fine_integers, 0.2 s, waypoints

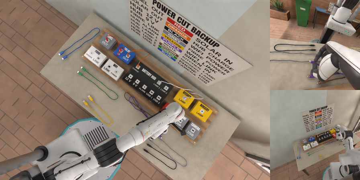R 609 -120 31, 7 -30 -95, -100 4 -9, 0, tips 24 53 155, 26 79 157, 9 63 91, -14 61 81, -31 59 73. Base. Camera 529 49 1277, 7 13 -99, 86 -51 0
60947,-12035,3105,20407,-21456,4003,0,2441,5306,15465,2590,7878,15698,944,6315,9080,-1403,6059,8050,-3088,5868,7327,0,0,0

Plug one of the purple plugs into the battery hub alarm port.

60919,-11975,4407,20390,-21440,3982,25,2471,5719,15254,2617,7390,15483,943,6319,9121,-1418,6079,8043,-3029,5859,7339,-2,0,0
